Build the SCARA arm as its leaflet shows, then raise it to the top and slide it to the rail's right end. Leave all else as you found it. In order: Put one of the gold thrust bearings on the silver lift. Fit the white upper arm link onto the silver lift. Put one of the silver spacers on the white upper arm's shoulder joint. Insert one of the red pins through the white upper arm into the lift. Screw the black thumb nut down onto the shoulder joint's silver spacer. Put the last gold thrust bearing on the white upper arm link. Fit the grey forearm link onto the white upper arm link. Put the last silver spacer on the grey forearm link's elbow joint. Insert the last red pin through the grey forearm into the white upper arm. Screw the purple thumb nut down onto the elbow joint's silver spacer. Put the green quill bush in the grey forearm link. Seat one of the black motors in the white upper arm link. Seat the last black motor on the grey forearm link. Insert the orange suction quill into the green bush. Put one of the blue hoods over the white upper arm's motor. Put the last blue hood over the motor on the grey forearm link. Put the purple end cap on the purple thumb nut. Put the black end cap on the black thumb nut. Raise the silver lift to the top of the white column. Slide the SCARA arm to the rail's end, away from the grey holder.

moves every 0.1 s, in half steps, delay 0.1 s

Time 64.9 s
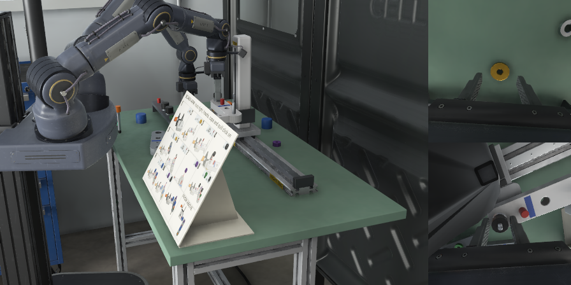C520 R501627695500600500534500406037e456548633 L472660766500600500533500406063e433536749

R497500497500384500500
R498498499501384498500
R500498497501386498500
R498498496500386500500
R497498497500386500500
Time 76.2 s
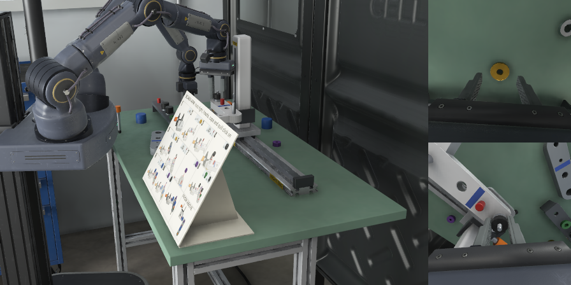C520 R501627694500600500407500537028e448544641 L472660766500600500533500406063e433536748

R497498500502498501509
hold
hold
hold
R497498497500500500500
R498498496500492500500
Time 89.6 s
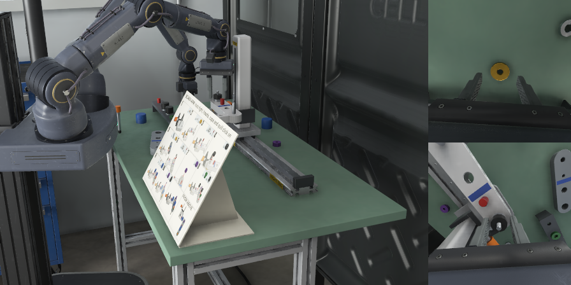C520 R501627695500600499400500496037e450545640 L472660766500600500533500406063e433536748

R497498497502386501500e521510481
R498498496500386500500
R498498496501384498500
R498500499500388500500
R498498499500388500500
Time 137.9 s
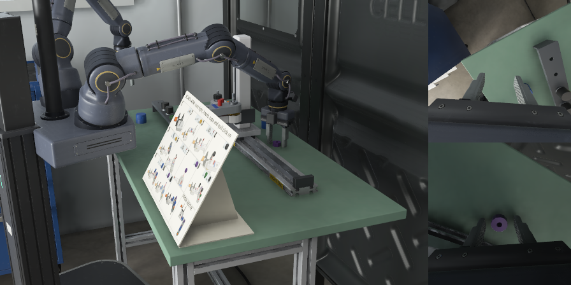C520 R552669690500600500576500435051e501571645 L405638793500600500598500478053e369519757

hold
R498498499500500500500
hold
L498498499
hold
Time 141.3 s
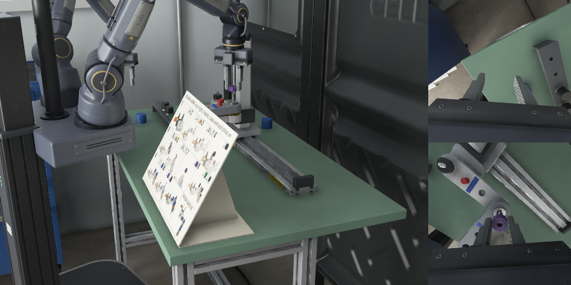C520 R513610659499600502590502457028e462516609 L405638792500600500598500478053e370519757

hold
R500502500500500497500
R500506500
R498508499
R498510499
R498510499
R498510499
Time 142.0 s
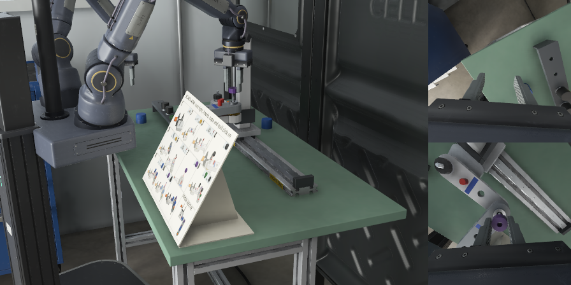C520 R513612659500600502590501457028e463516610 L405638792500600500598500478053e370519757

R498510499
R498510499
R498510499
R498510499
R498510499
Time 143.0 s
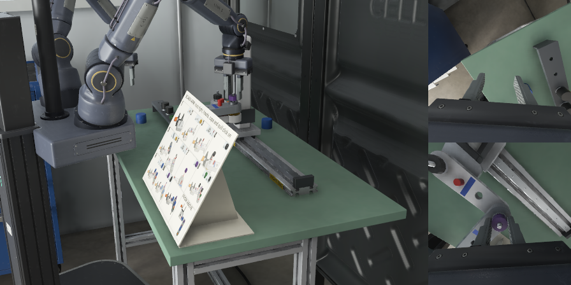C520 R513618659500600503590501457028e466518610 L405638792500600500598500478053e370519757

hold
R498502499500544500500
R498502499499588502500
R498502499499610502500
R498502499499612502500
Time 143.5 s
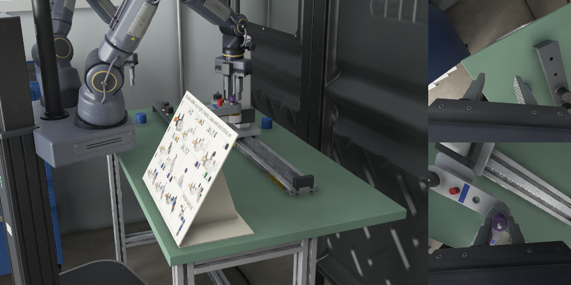C520 R514618659500600503567502425028e465517612 L405638792500600500598500478053e370519757

R497502500499610502500e498498512
R497502500499610502500
R497502500499612502500
R497502500499612502500
R497502500497612503500
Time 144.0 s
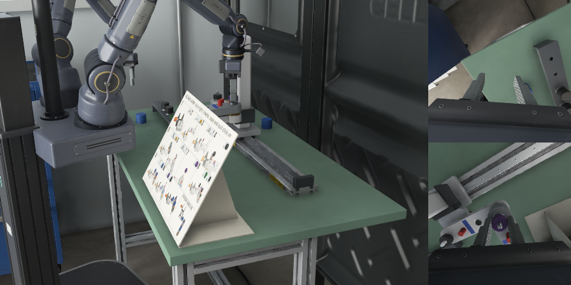C520 R514618659500600502474502403028e464516616 L405638792500600500598500478053e370519757

R497502500499610504500
R497502500500610503500
R496500499499610502500
R497500500500612503500
R497500500500612503500
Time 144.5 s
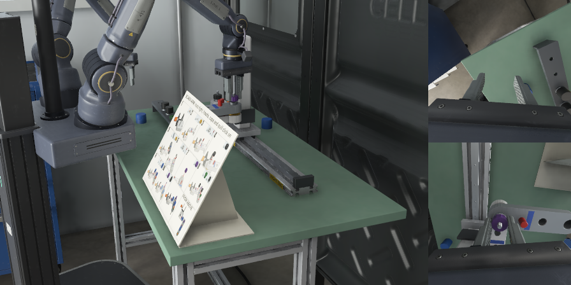C520 R513618659500600502405500469028e462514620 L405638793500600500598500478053e369519757

R497500500500608503500e498498512
R497500500500610503500
R497500500500612503500
R497500500500604503515
R497500500500566503509
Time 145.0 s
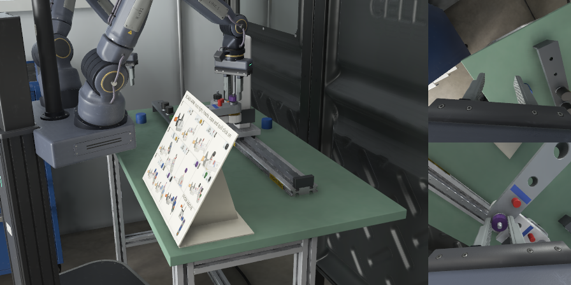C520 R513618659499600502421498562028e461513623 L405638792500600500598500478053e369519757

R499500502500526500500
hold
hold
hold
hold
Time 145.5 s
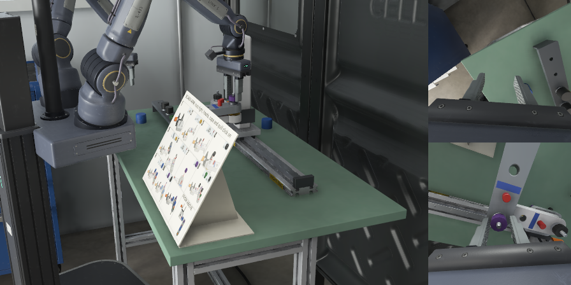C520 R513618659499600502435498576037e460513624 L405638793500600500598500478053e369519757

R498504499
R498508499
hold
hold
hold
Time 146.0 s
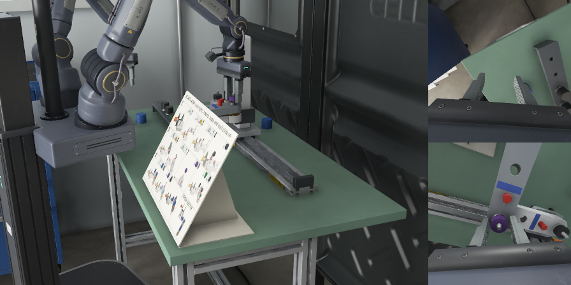C520 R513620659499600502435498576037e461513624 L405638793500600500598500478053e369519757

R497498497500454500500
R498498499501406498500
R498498499501384498500
R498500499501386496500
R498500499501382496500e509508479
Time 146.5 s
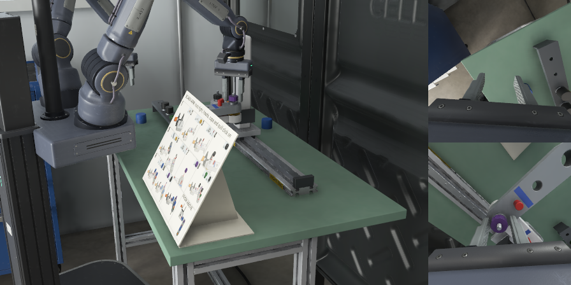C520 R513620659499600502401499513037e462514622 L405638793500600500598500478053e369519757

R500498497500386497500
R500498497501384498500
R498498499501384498500
R498500499500386497500
R498500499500386497500
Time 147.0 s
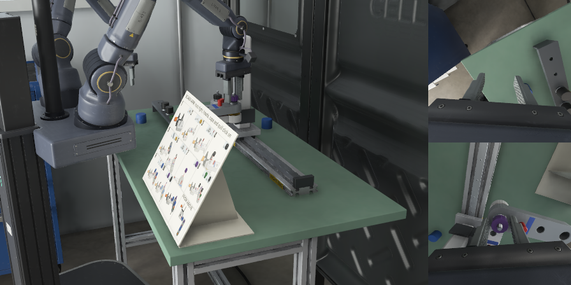C520 R513619659500600502438501421037e464515617 L405638793500600500598500478053e369519757

R498500499500384497500
R498498499501384498500
R498498499501386498500
R498498499500384497500e509510479
R498500499500386497500
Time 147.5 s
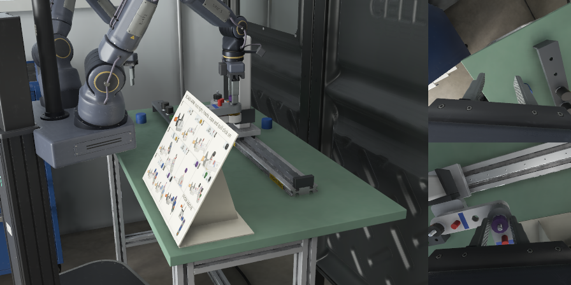C520 R513619659500600502537502407037e466517613 L405638793500600500598500478053e369519757

R498500499500384497500
R497498500503384497500
R497498500503384497500
R498498499500386497500
R498500499500386497500
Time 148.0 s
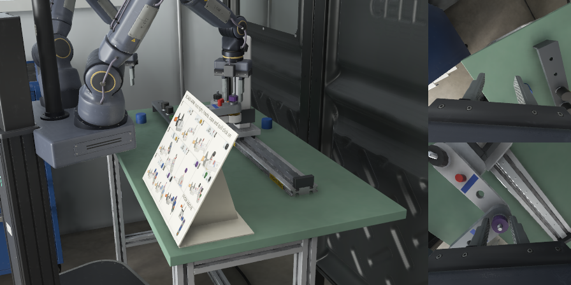C520 R513619659500600503599500486037e467519609 L405638792500600500598500478053e369519757

R498500499500386497500
R498500499500392497500
R498498499501428498500
R498498499501474498500
hold
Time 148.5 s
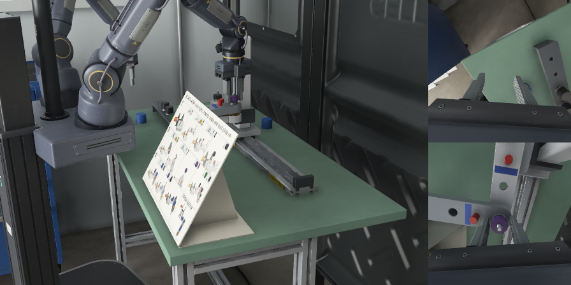C520 R513620659500600503583499555037e469521606 L405638792500600500598500478053e369519757

R498498499500500500479
Re507506495
hold
hold
hold
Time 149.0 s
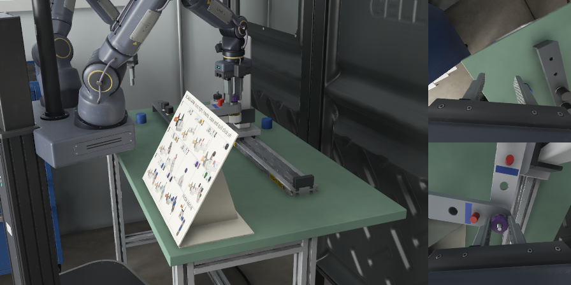C520 R513619659500600503583499555028e469522606 L405638792500600500598500478053e369519757

hold
R497500500500508500500
R497500500500548500500
R497500500499590502500
R497500500500612503500
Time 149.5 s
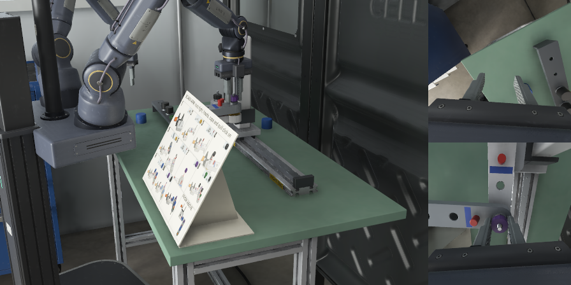C520 R513619659500600503596499526028e468520607 L405638792500600500598500478053e370519757

R498500499500616503500
R498498499500614503500
R498498499500616503500
R498498499500614503500
R498498499500614503500
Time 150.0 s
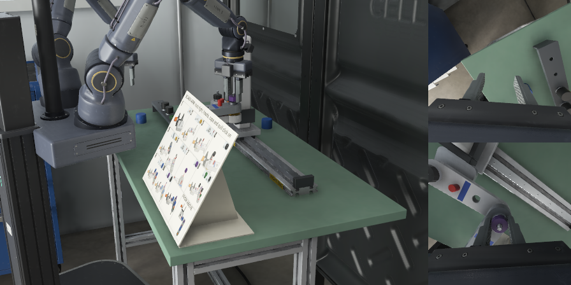C520 R513620659500600502571501430028e466518612 L405638793500600500598500478053e369519757

R498498499500616503500e498496512
R498498499500616503500
R498500499500614503500
R498498499500616503500
R498498499500616503500
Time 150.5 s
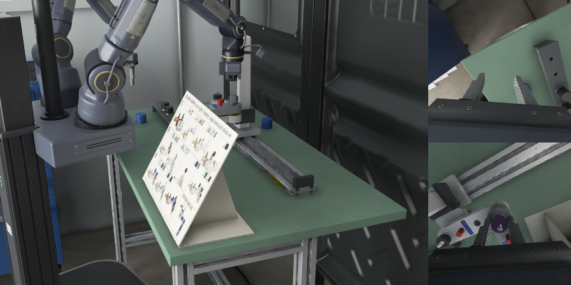C520 R513620659500600502475502403028e465516615 L405638793500600500598500478053e369519757

R498498499500614503500
R498498499500618503500
R498498499500616503500
R498498499500616503500
R497498500500614503500e497498510
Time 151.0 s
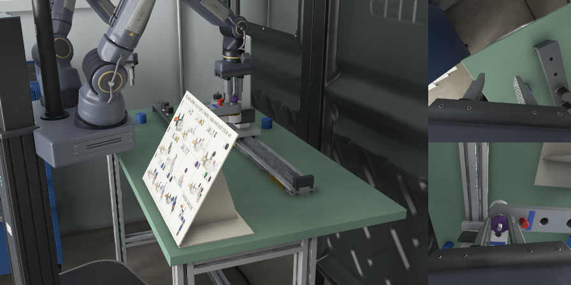C520 R513620659499600502404500473028e463514620 L405638793500600500598500478053e369519757

R497498500500614503500
R498498499500618503500
R498498499500618503500
R498498499500610503500
R498498499502570501500
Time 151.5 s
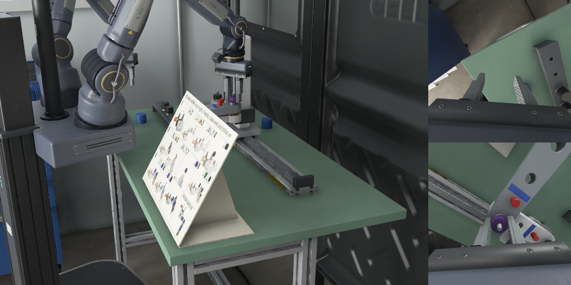C520 R513620659499600502426498567028e461513624 L405638793500600500598500478053e369519757

R498498499500528500500
hold
hold
R498498499500500500515
R498498499500500500509
hold
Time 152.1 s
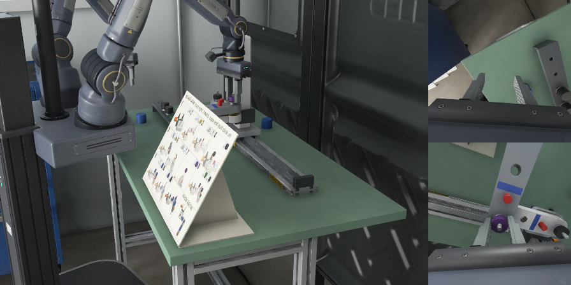C520 R513620659499600502435498576028e461513624 L405638793500600500598500478053e369519757

hold
R498498499500492500500
R498500499501454498500
R498500499501412498500
R498498499501390498500
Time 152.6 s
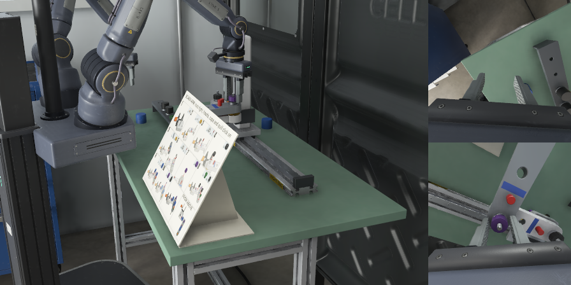C520 R513620659499600502415498552037e462514623 L405638793500600500598500478053e369519757

R498498499500384497500
R498498499501384496500e509508479
R498500499500384497500
R500500497501384498500
R498500499501382498500
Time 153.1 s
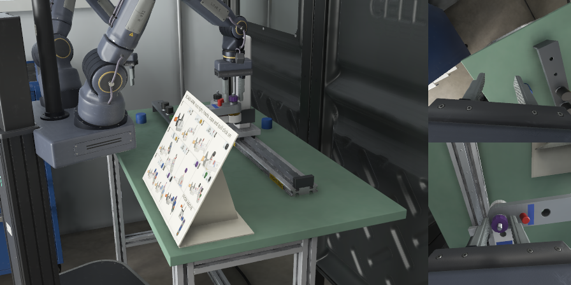C520 R513620659499600502418500443037e464515619 L405638793500600500598500478053e369519757

R498498499500384497500
R498498499500386497500
R498498499501386498500
R498498499501386498500
R498498499501384496500
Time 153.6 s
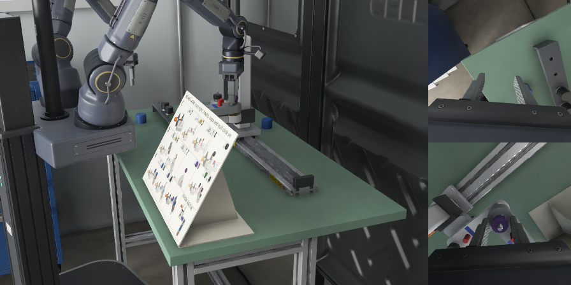C520 R513619659500600502497502400037e465516615 L405638793500600500598500478053e369519757

R498500499501386496500e508510481
R498500499500384497500
R498500499500384497500
R498498499500384497500
R497498497500382497500
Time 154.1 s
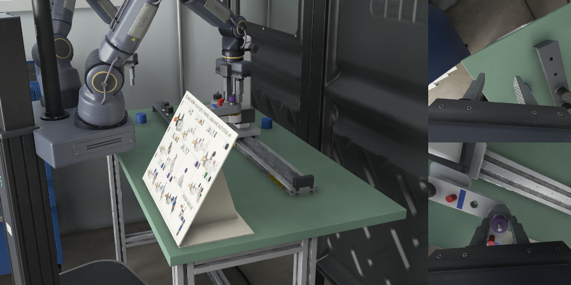C520 R513619659501600502590500456037e466518611 L405638793500600500598500478053e369519757

R498498499501384498500
R497500500501384498500
R498500499500384497500e514514480
R498500499500392497500
R498498499500430497500
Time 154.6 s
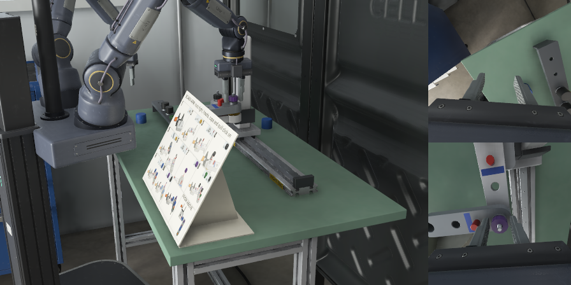C520 R513620659500600503590499544037e469521606 L405638793500600500598500478053e369519757

R498498499501472498500
hold
R498500499500500500479
hold
hold
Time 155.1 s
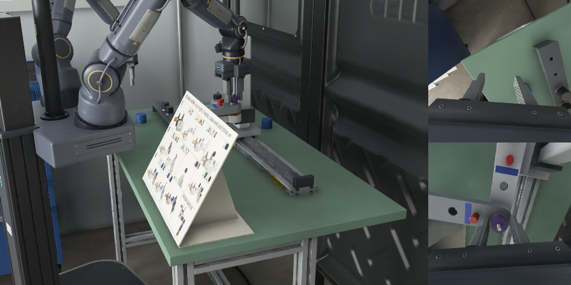C520 R513620659500600503583498556037e469522606 L405638792500600500598500478053e369519757

hold
hold
hold
R497498500500508500500
R498498499500546500500
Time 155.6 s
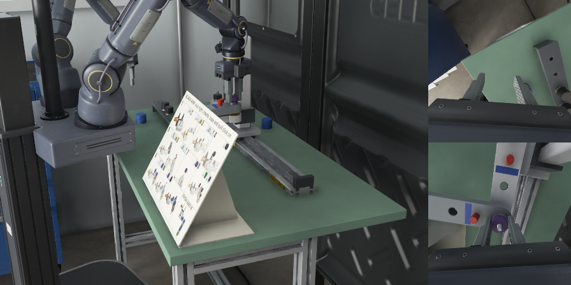C520 R513620659500600503584499554028e469522606 L405638792500600500598500478053e369519757

R498498499500590503500
R498498499500610503500
R498498499500614503500
R498498499500616503500
R498498499500618503500
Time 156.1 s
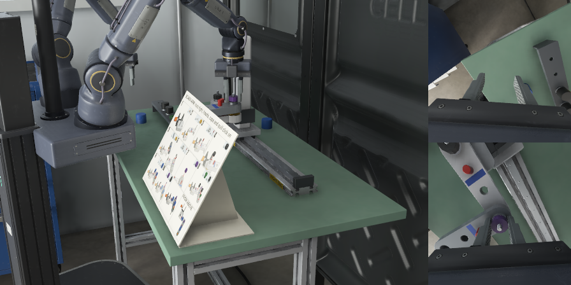C520 R513620659500600502594500466028e467519610 L405638793500600500598500478053e369519757

R498498499500618503500
R498498499500614503500
R498498499500616503500e497496510
R498498499500614503500
R498498499500616503500
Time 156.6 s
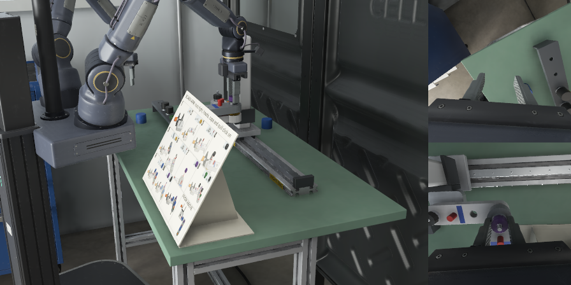C520 R513620659500600502517502402028e465517614 L405638792500600500598500478053e369519757

R498496499500616503500
R498496499500616503500
R498498499500614503500
R498498499500616503500
R498498499500616503500
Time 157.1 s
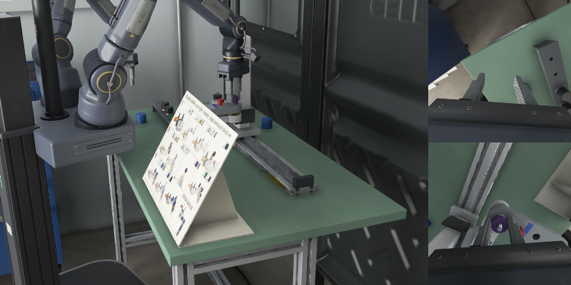C520 R513620659499600502423500436028e464515618 L405638793500600500598500478053e369519757

R497496500500614503500
R497496500500614503500e497496510
R498498499500616503500
R498498499500616503500
R498498499500616503500
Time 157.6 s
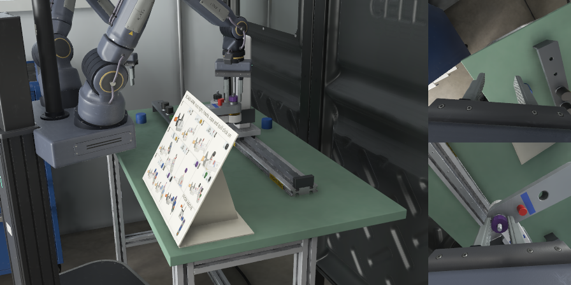C520 R513620659499600502410498543028e462514622 L405638793500600500598500478053e369519757

R497498500500608503500
R497496500500570503500
R497496500499528502500
hold
R498498499502500501500
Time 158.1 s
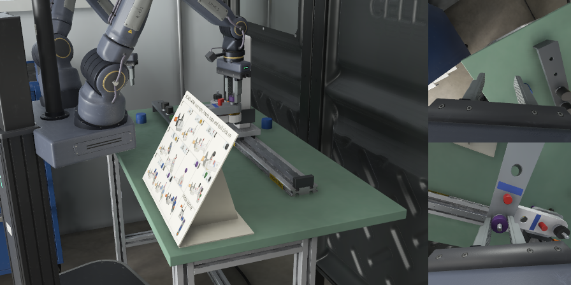C520 R513620659499600502435498576028e461513625 L405638792500600500598500478053e369519757

hold
hold
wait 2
R496496499
hold
hold
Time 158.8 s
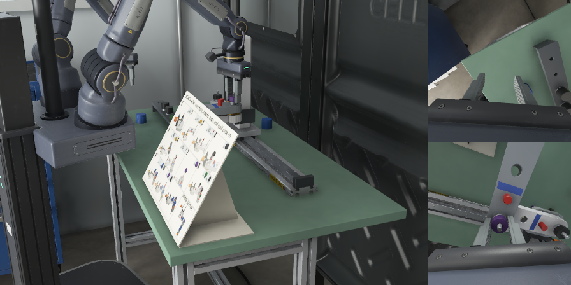C520 R513620659499600502435498576028e461513624 L405638793500600500598500478053e369519757

hold
R498496499502500501514
R498496499502500501509
hold
hold
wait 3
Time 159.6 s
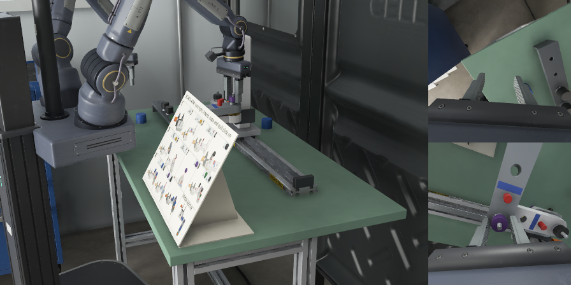C520 R513619659499600503435497576037e461513624 L405638793500600500598500478053e369519757

hold
R498500499500476500500
R498498499500430497500
R498498499500398497500
R497498497500386497500e509508479
R498500499501384498500
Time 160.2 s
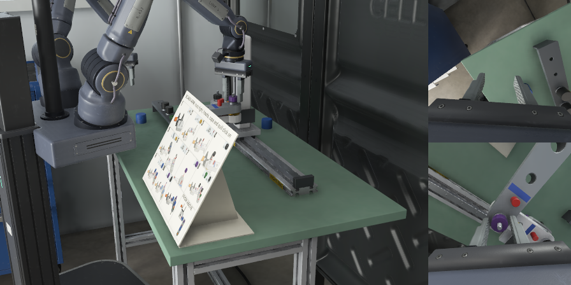C520 R513619659499600502406498533037e462514621 L405638793500600500598500478053e369519757

R500500497501384498500
R498498499503384497500
R498498499501384496500
R498498499500386497500
R498500499500386497500
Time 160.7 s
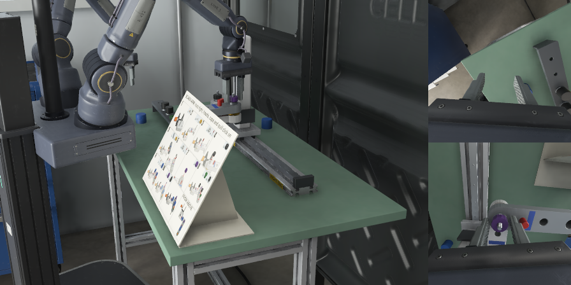C520 R513619659500600502424501435037e464515617 L405638792500600500598500478053e369519757

R498500499500386497500
R498498499501386498500
R498498499501384498500
R498500499500384497500e509510479
R498500499500386497500
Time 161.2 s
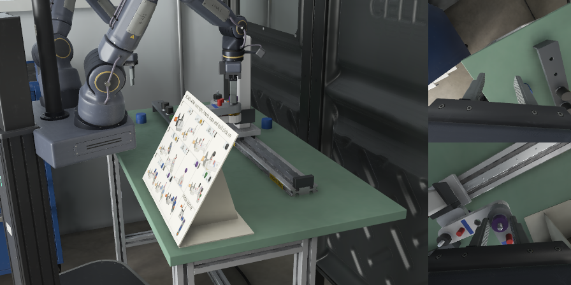C520 R513619659500600502517502402037e465517613 L405638793500600500598500478053e369519757

R498498499500384497500
R498498499501384498500
R497500497501386498500
R498500499501384496500
R498498499501384496500
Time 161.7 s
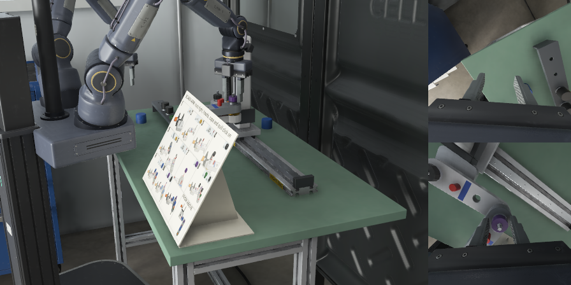C520 R513619659500600502594501465037e467519609 L405638793500600500598500478053e369519757

R498498499500384497500
R498498499500384497500
R498500499501410498500e511512483
R498500499501454498500
hold
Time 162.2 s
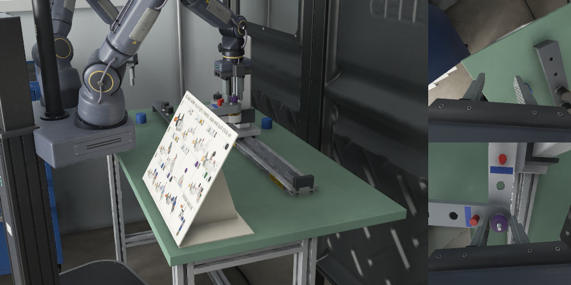C520 R513619659500600503584499554037e469521606 L405638793500600500598500478053e369519757

R497498500
R498498499500500500479
R498498499
hold
hold
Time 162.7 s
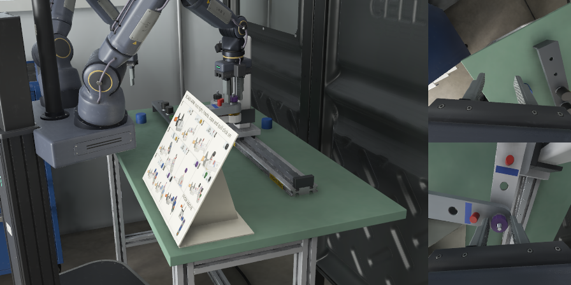C520 R513619659500600503583498555028e469521606 L405638792500600500598500478053e369519757

hold
hold
R498498499500526500500
R498498499499570502500
R498498499499602502500
R498498499500614503500
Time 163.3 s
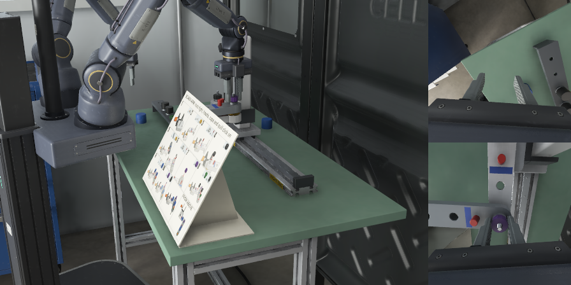C520 R513619659500600503599499516028e468520608 L405638792500600500598500478053e369519757

R498498499500614503500
R498498499500616503500
R498498499500616503500
R498498499500618503500e498496512
R498498499500616503500
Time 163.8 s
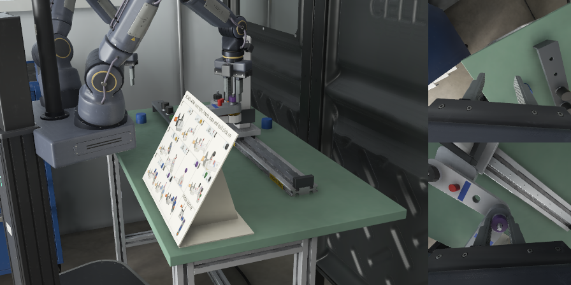C520 R513619659501600502571501430028e466518612 L405638793500600500598500478053e369519757

R498498499500616503500
R498498499500614503500
R498498499500614503500
R497498500500616503500
R497498500500614503500
